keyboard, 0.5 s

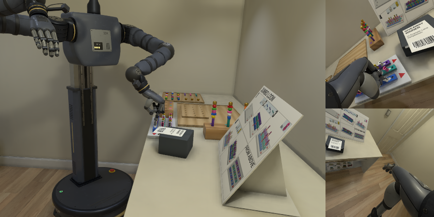R -395 60 881, 0 100 0, 59 0 -81, 96, tips 15 -30 113, 21 123 113, 4 124 114, -13 124 110, -29 118 91. L -19 338 1079, 0 100 -1, -100 0 -6, 0, tips 21 -44 81, 18 -47 124, 6 -44 75, -10 -40 66, -22 -38 60. Base. Camera 410, 1 26 97, 100 -4 0

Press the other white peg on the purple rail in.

R> d1 L> r23 w1
